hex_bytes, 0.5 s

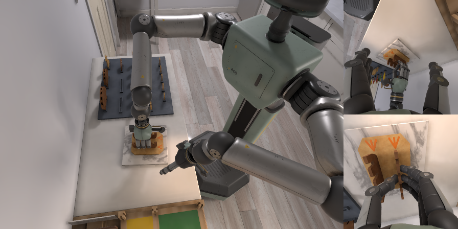R -94 885 463, 0 100 -9, 2 -9 -100, 0, tips 0 -12 145, 23 6 147, 0 6 146, -23 8 146. L 49 771 337, -31 90 29, -69 0 -72, 126, tips 0 76 145, 23 -74 147, 0 -74 147, -23 -74 147. Base. Camera 954, 3 81 58, 100 -4 0

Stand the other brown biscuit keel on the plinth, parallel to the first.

807800809800800800E648006EA85D8008AD823800911859800892820800800800800800800000800800800800800800800800800800800800800800800
